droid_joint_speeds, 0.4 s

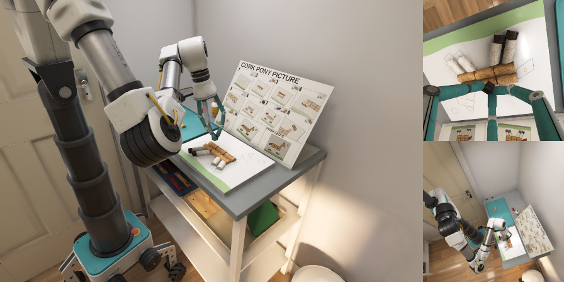R joints -3 40 -26 133 21 -111 5, 362 -316 84, 10 -22 -97, 81 58 -5, 9, tips 0 -23 199, 4 2 200, -5 0 200. Torso joints 545. Base. Camera -179 -805 532, 61 57 -55, 68 -73 0

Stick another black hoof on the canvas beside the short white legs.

[-0.67, 0.08, 0.37, 0.13, -0.17, 0.31, 0.28, 1.00, 0.000, 0.000, 0.000, 0.000, 0.000, 0.000, 0.000, 0.000, 0.000, 0.000, 0.000, 0.000, 0.000]
